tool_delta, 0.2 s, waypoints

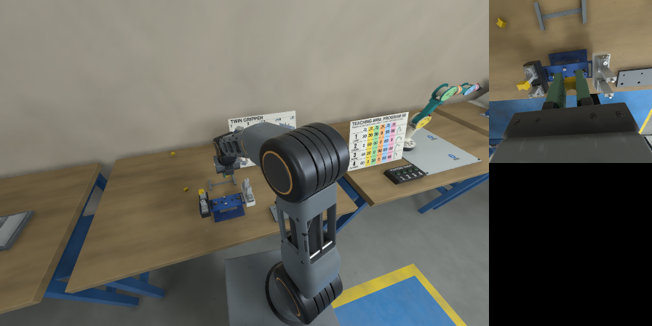R -74 533 460, -7 98 20, 95 1 31, 19. Base. Head -10 46. Camera 763, 0 72 69, 100 0 0

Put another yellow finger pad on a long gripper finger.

R488551488499500502481 B500500500 E501500
